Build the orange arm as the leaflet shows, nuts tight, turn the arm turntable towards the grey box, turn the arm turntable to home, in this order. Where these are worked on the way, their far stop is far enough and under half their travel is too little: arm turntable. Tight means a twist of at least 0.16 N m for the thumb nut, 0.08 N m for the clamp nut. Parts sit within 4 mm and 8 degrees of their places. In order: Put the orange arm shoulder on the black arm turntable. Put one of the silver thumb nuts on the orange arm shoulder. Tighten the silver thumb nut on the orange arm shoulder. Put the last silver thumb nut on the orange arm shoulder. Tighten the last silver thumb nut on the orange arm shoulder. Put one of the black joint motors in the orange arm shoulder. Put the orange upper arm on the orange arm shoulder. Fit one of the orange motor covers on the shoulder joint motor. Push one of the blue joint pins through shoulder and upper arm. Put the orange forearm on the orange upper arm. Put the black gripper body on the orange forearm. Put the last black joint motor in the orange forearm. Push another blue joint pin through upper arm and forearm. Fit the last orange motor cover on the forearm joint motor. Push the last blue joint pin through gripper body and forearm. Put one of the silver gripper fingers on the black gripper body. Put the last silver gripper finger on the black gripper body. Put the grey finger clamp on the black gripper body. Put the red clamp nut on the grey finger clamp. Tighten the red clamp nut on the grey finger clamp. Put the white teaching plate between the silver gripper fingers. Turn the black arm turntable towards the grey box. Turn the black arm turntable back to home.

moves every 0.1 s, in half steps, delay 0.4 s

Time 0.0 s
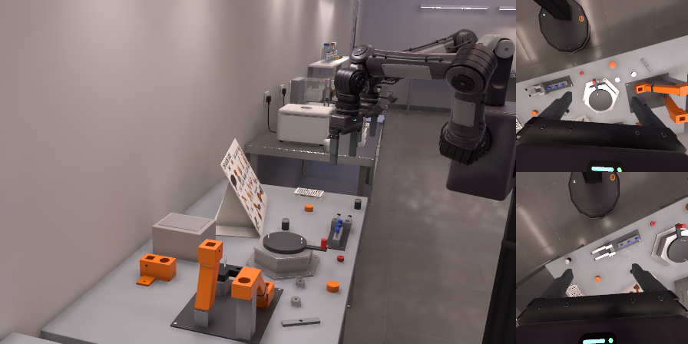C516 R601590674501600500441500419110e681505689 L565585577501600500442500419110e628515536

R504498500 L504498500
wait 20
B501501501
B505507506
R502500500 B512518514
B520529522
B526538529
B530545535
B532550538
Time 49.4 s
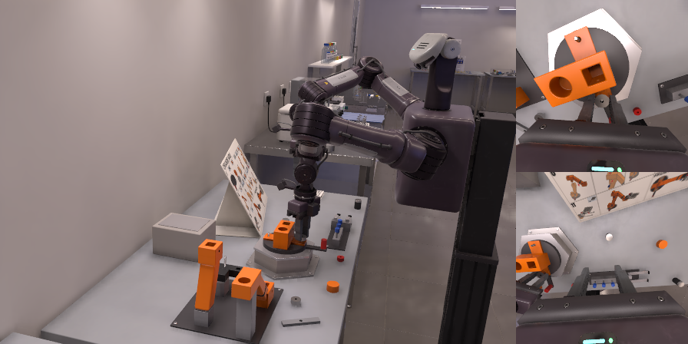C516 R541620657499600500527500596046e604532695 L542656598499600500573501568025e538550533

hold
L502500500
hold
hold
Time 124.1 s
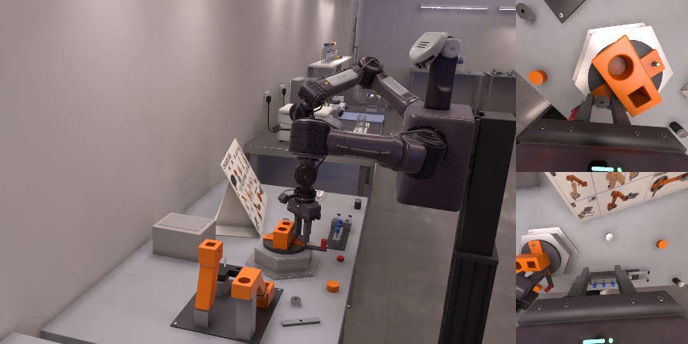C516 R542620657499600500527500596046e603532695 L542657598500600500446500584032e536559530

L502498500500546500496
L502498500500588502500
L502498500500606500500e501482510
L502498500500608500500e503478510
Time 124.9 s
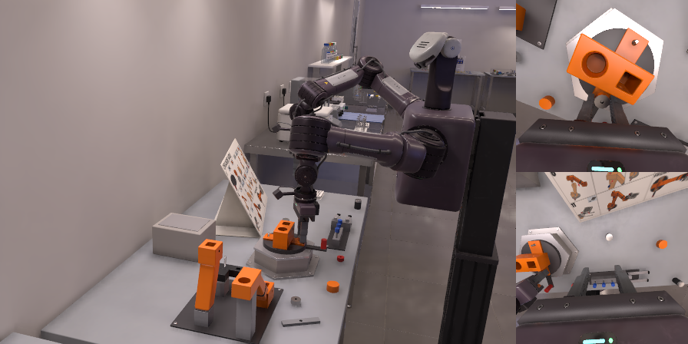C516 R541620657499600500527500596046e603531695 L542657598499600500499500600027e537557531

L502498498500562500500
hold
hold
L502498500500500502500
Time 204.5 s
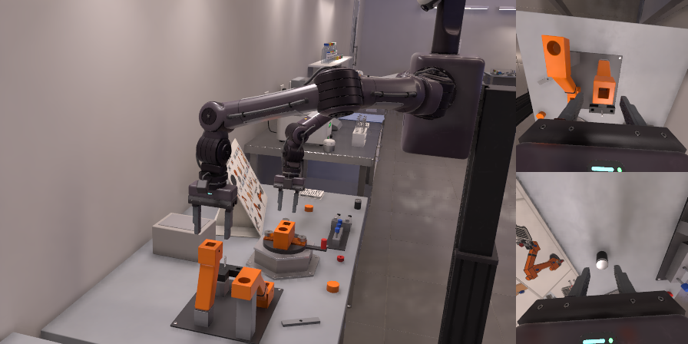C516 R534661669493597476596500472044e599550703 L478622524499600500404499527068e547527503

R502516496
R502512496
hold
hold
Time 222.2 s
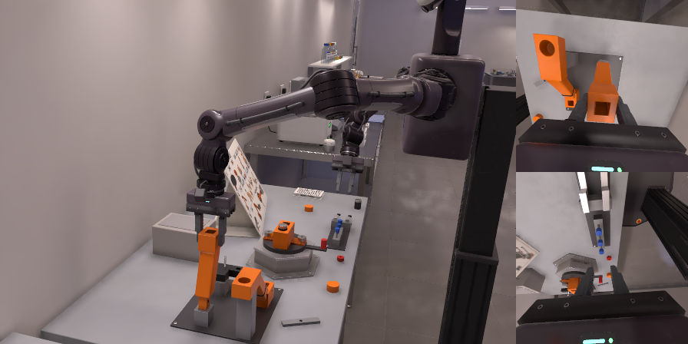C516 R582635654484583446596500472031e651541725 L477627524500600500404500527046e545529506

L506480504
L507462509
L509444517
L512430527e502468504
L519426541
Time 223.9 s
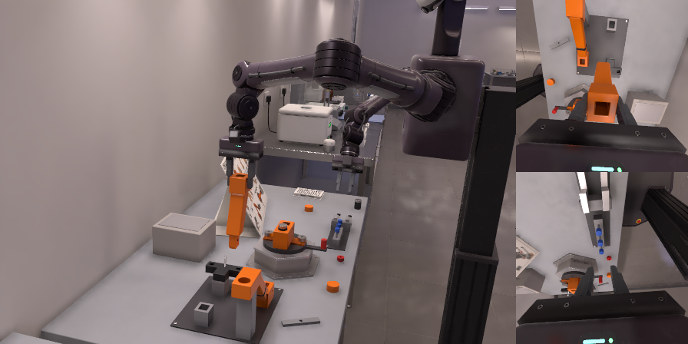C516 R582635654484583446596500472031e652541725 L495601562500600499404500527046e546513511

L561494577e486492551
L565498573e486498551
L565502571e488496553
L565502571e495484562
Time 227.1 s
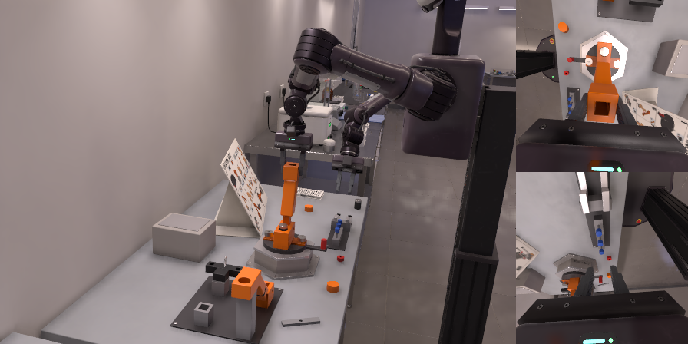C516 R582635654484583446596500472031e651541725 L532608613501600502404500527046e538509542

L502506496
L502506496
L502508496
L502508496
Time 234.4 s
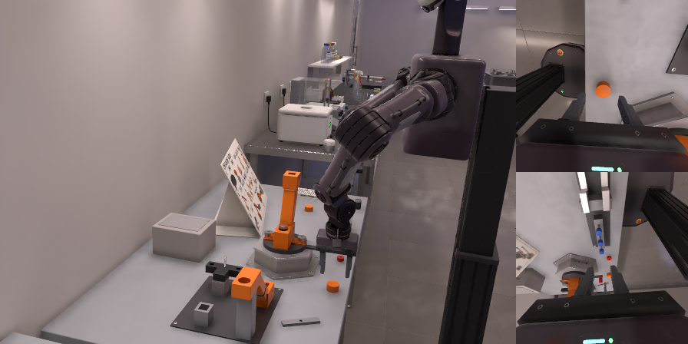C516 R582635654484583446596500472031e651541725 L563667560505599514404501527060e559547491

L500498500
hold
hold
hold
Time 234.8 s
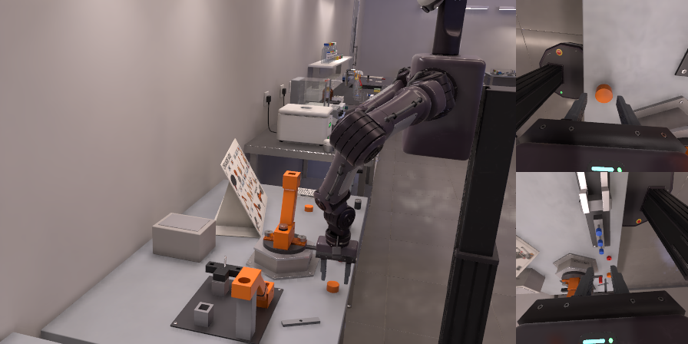C516 R582635654484583446596500472031e651541725 L564671560505599514404501527055e557550494

hold
L502504500500500502503
L502508500500500502496
L502514500
L500516502500500500494
L500516502500500500504
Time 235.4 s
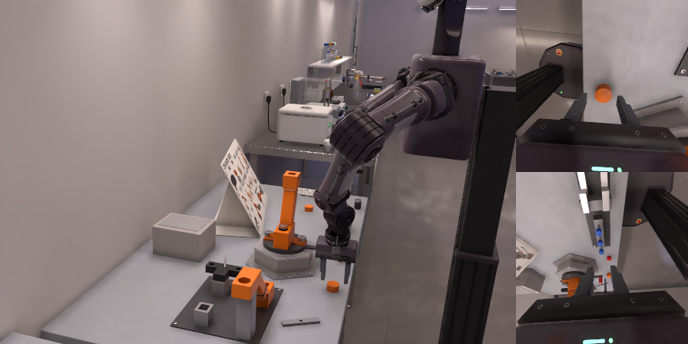C516 R582635654484583446596500472031e651541725 L563671560504599514404501527055e557550494

L500516502498500502490
L502514502
L502510500
hold
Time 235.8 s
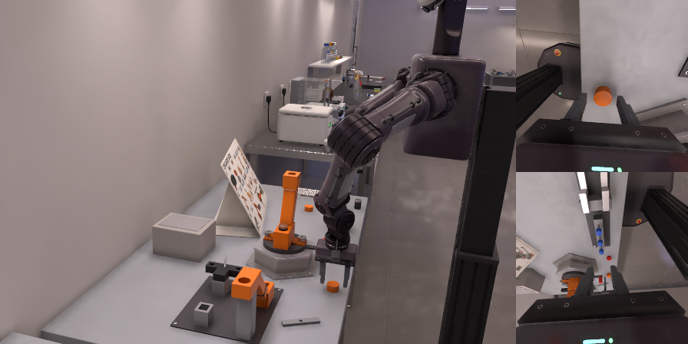C516 R582635654484583446596500472031e651541725 L563674561504599514404500527055e556552495

L502500500
L502500500500500500460
L502500500500500500460
L502500500500500500490
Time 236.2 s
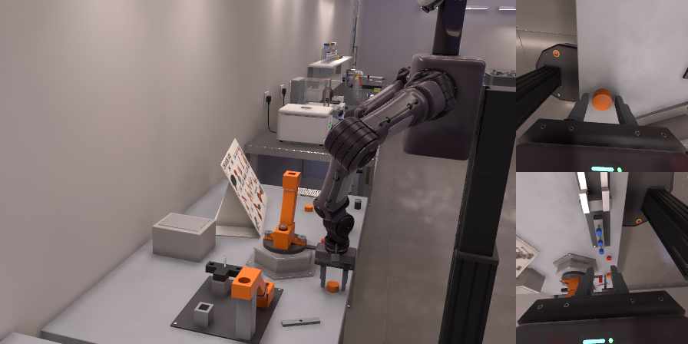C516 R582635654484583446596500472031e651541725 L563677561503599513404500527045e555554497

L502500500500500500490
L500500498500500500490
hold
hold
hold
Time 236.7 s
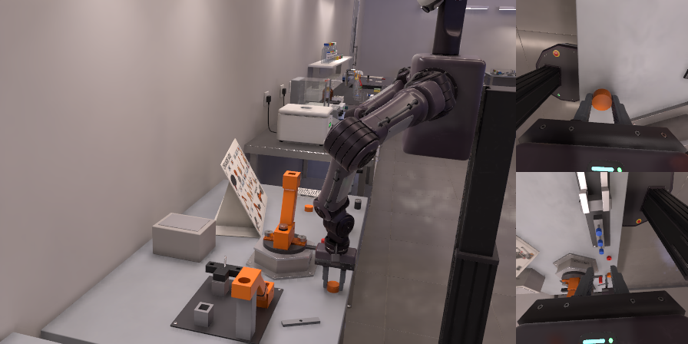C516 R582635654484583446596500472031e651541725 L563677561503599513404500527034e555554498

L502500500
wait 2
L502482500
L500462500
L500442498e508466478
L502426496
L500414498500500500500
L496408502
L485408511
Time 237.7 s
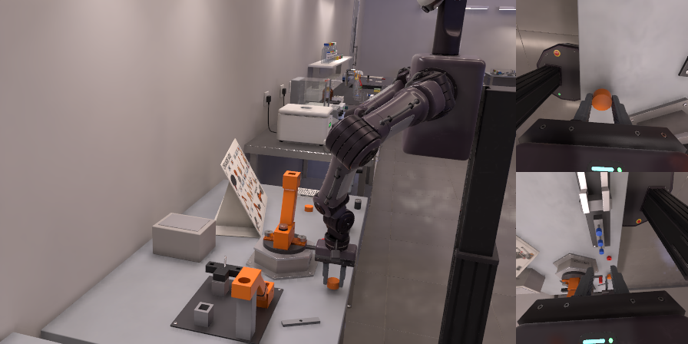C516 R582635654484583446596500472031e651541725 L563673561503599513404500527034e556552496

L470414522500500498500
L453430535
L441446546e457484537
L430460553e448484550
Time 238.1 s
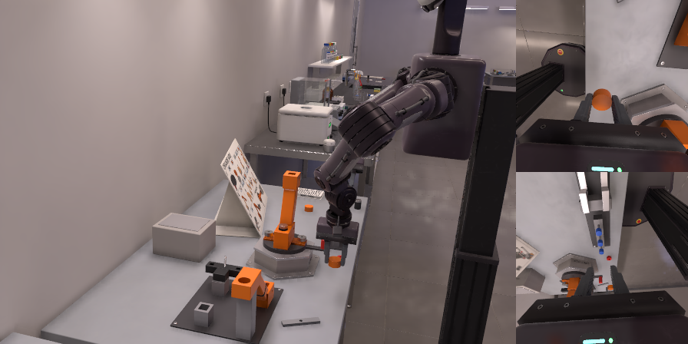C516 R582635654484583446596500472031e651541725 L562654561503599513404499527034e561543488

L426472555e448486556
L426480557
L428486557
L438500558
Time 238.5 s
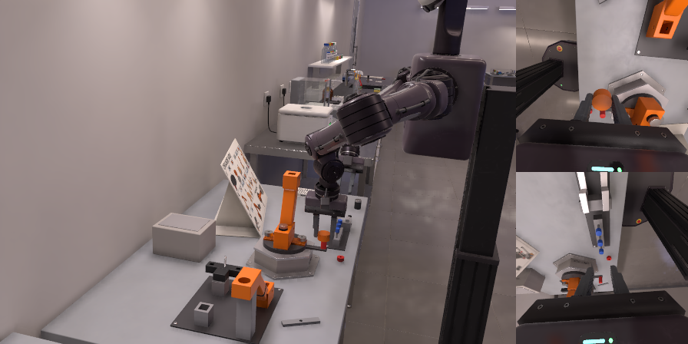C516 R582635654484583446596500472031e651541725 L552638568504599514404500527034e557539491

L452516555
L467520544
L480516531
L493510516
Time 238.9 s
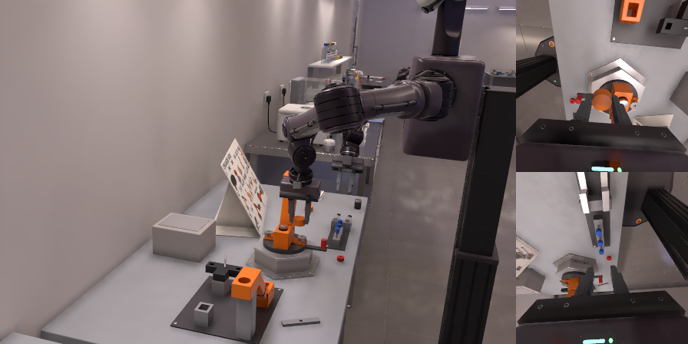C516 R582635654484583446596500472031e652541725 L535634581504599513404501527034e546537504

hold
hold
hold
hold
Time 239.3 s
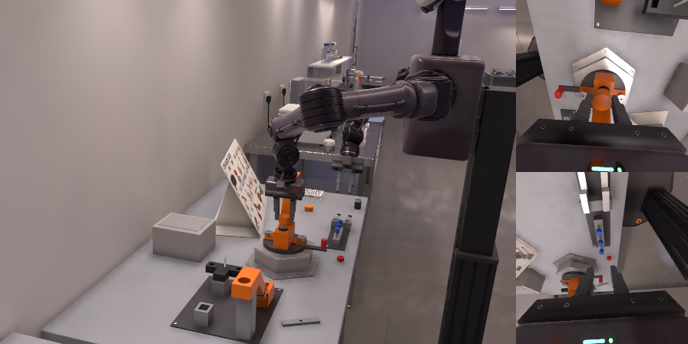C516 R582635654484583446596500472031e652541725 L527638591504599513404501527034e540539516

hold
L502500498
L504502498
L504504498
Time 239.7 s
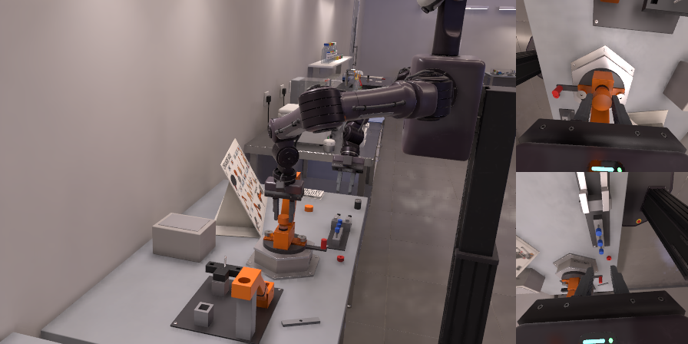C516 R582635654484583446596500472031e652541725 L526638592504599513404500527034e540539516

L502506498
L502506498
L502506498
L502508498
L502508498
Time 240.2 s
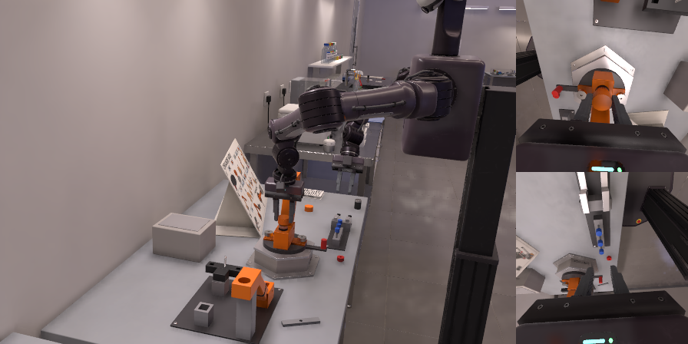C516 R582635654484583446596500472031e652541725 L527639592504599513404500527034e540539516

L502506498
L500504498
L502506498
L502506500
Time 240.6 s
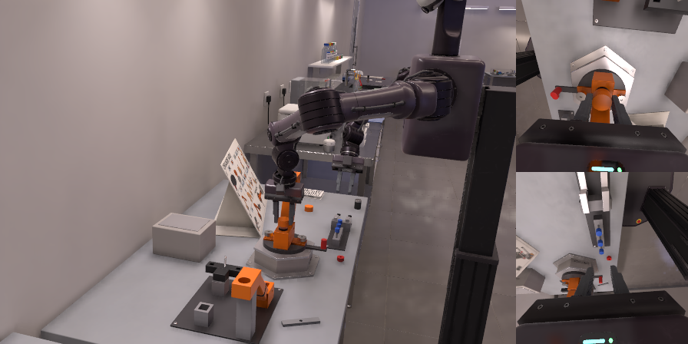C516 R582635654484583446596500472031e652541725 L527641592504599513404500527034e540540517

L502506500
L502508498
L502498498
hold
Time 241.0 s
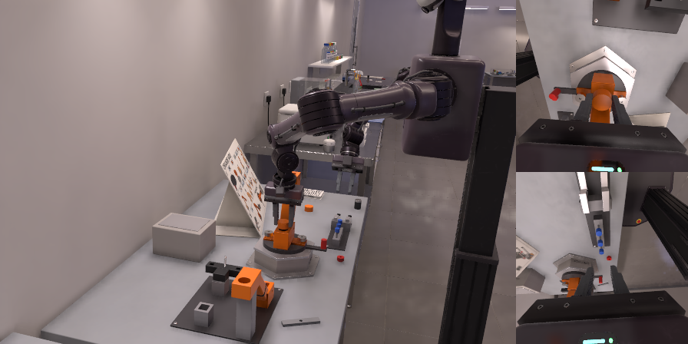C516 R582635654484583446596500472031e652541725 L527642592504599513404500527034e540541517

hold
hold
hold
hold
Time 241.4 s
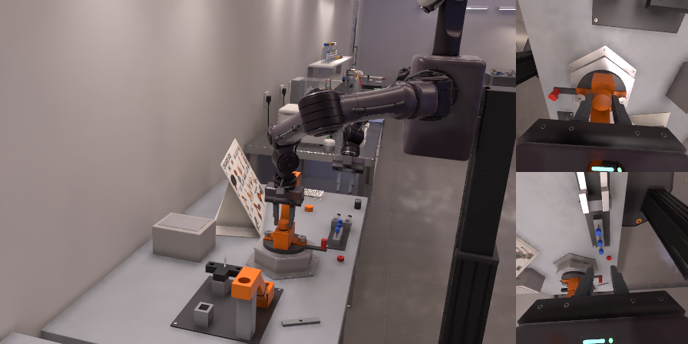C516 R582635654484583446596500472031e651541725 L527642592504599513404500527034e540541517

L502502498
L500508498
L500510498
L502512498
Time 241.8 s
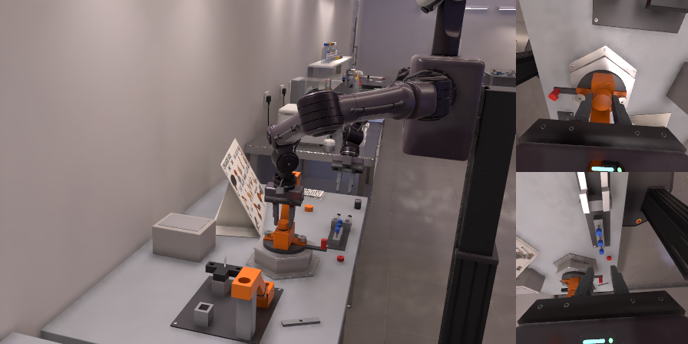C516 R582635654484583446596500472031e652541725 L527642592504599513404500527034e540541517

L502514498
L502514498
L502516498
hold
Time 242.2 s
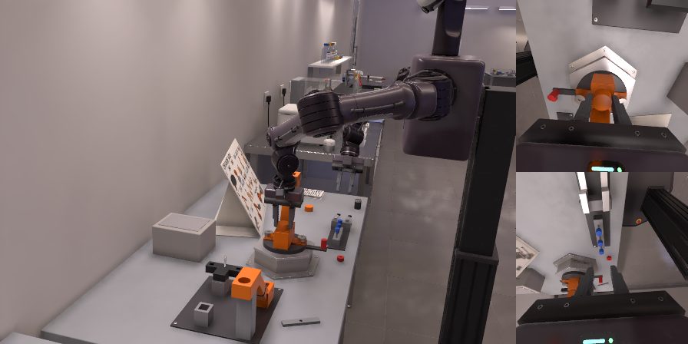C516 R582635654484583446596500472031e652541725 L527644592504599513404500527034e540542517

hold
hold
hold
L502514496
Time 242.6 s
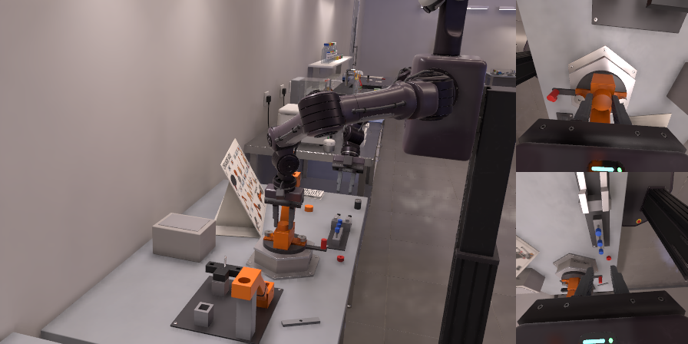C516 R583635654484583446596501472031e651541725 L527644592504599513404500527034e540542518

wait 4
L502516498
hold
hold
hold
L500500498
hold
hold
L502500498
hold
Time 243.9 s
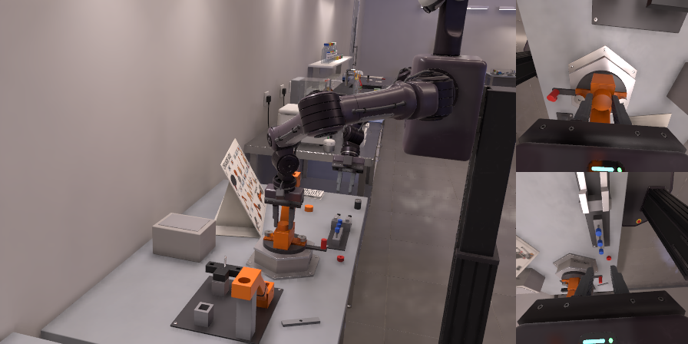C516 R583635654484583446596500472031e651541725 L527644592504599513404500527034e540542518

L502498498
L502498498500500500500
hold
hold
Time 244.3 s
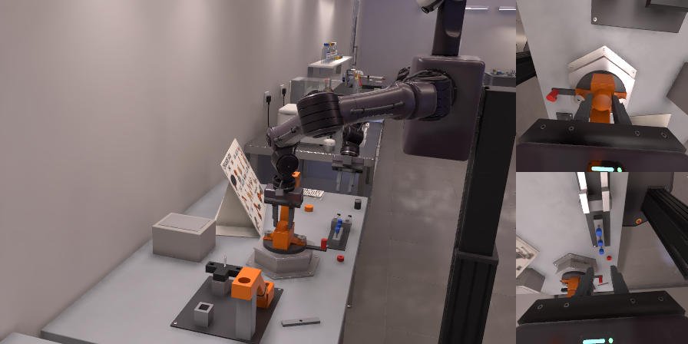C516 R582635654484583446596500472031e652541725 L526644592504599513404500527034e540542517

L502498498500500500516
hold
hold
hold
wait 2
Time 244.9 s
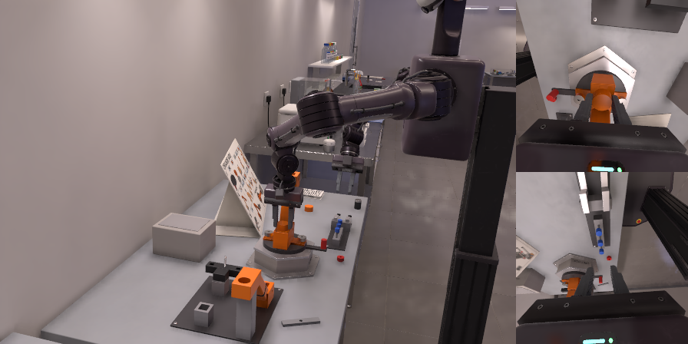C516 R582635654484583446596500472031e652541725 L526644592503599513404500527034e540542517

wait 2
R500504496 L504496496
R499510492 L504490494500500500505
R499514486 L503474492
R499518484 L501458490502500500500
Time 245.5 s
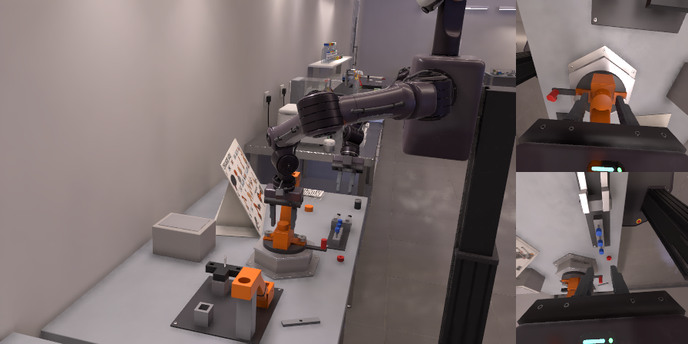C516 R582635654484583446596500472031e652541725 L526644592504599513404500527050e540542517

R495522482 L503450480
R495524482 L506452466504500498506
R495524482 L511466453510500497500
R495522482 L514482443512502495503
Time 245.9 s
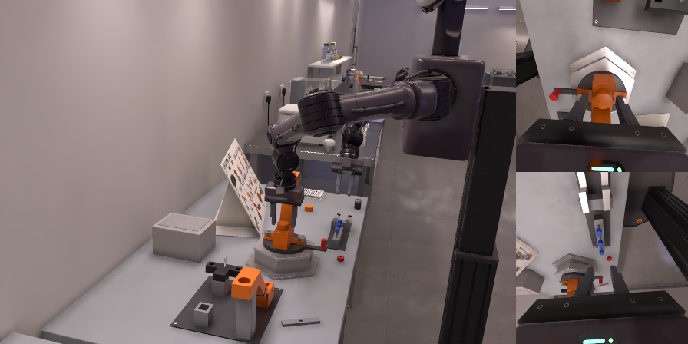C516 R582637652484583446596500472031e650542725 L527641591504599513404500527050e540541516

R497524480500500500500 L512490441512502495500
R495524480 L512494441514500495504
R495524484 L512494441514500497500
R495524484 L514494441512500497504
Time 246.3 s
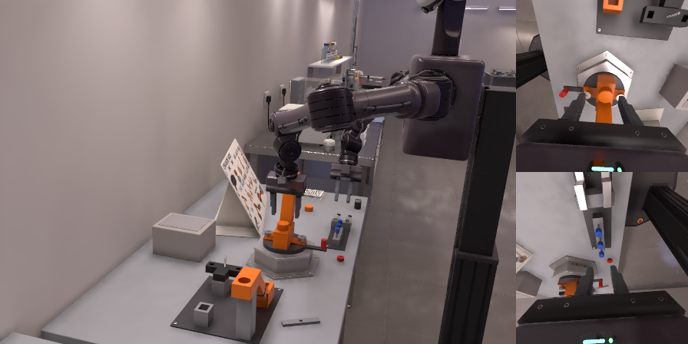C516 R580642649484583446596500472031e645546724 L528631585505598517404500527060e546537505

R497526484 L514494441512500495500
R497524484 L512494441512500495503
R497522484 L512492445510500497500
R497520486498498500500 L511494453510500497500
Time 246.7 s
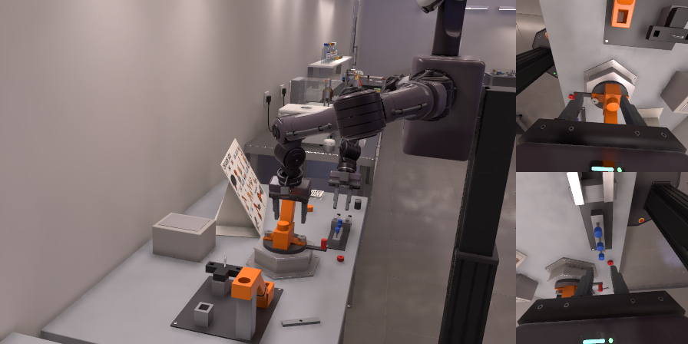C516 R579648644484583446596500472031e639549723 L530630571508596528404500527067e558537490

R497514490 L511496465508500499500
R498510494500500500500 L508498475504500498500
R500506498 L505498486502500498500
L502498496500500500505
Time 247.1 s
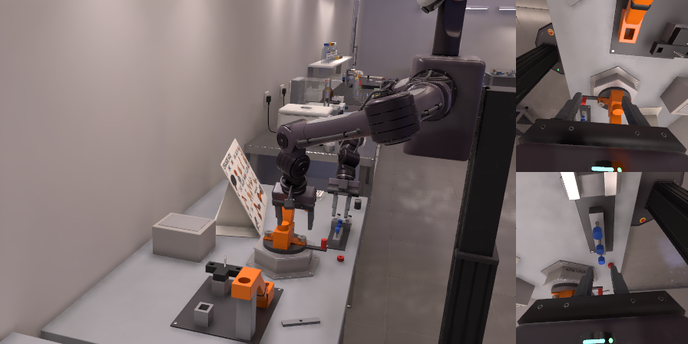C516 R578654641484583446596500472031e635553721 L533628558511593536404500527074e571536480

hold
L504498502500500500500
hold
L502498500500500500497
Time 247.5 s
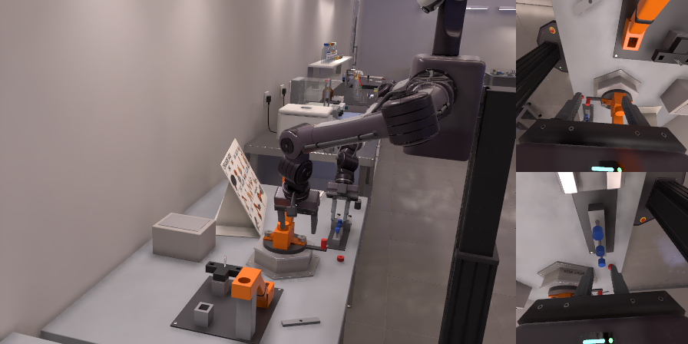C516 R577656639485582445596500473031e633555720 L534628552512591541404500528074e577535477

hold
hold
hold
hold
